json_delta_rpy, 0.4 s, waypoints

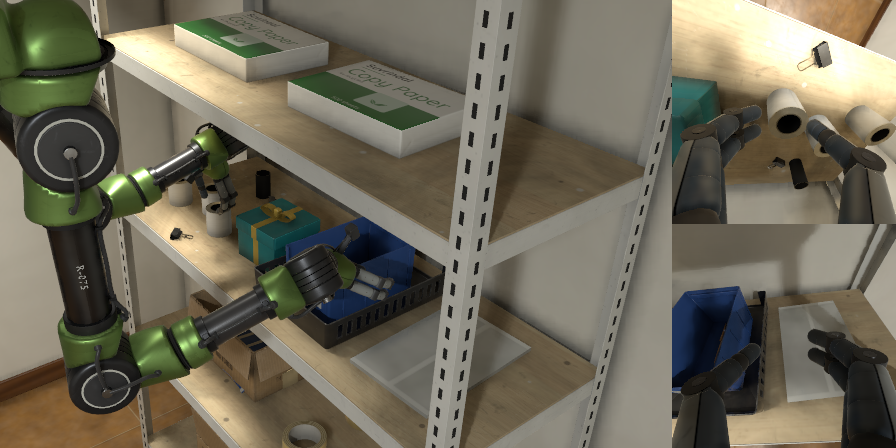R 592 -246 1130, 85 1 -53, 1 -100 0, 52, tips 0 -35 146, 12 34 147, -12 34 147. L 592 314 1050, 12 20 -97, -19 97 18, 50, tips 0 34 145, 12 -33 147, -12 -33 147. Camera -239 -1150 1933, 55 67 -49, 78 -62 3

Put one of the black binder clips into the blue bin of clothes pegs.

{"right": {"position": {"x": -0.1, "y": 0.2, "z": 0.1}, "thumb": {"thumb_x": 0.0, "thumb_y": -0.3, "thumb_z": 0.0}, "index": {"index_x": 0.0, "index_y": 0.0, "index_z": 0.3}, "middle": {"middle_x": 0.0, "middle_y": 0.0, "middle_z": 0.3}}, "left": {"position": {"x": -27.0, "y": 14.1, "z": -10.5}, "rotation": {"roll": -4.4, "pitch": 16.8, "yaw": -22.6}, "grip": 0.40, "thumb": {"thumb_x": 0.0, "thumb_y": -0.1, "thumb_z": 0.7}, "index": {"index_x": 0.0, "index_y": -0.2, "index_z": 0.0}, "middle": {"middle_x": 0.0, "middle_y": -0.2, "middle_z": 0.0}}}
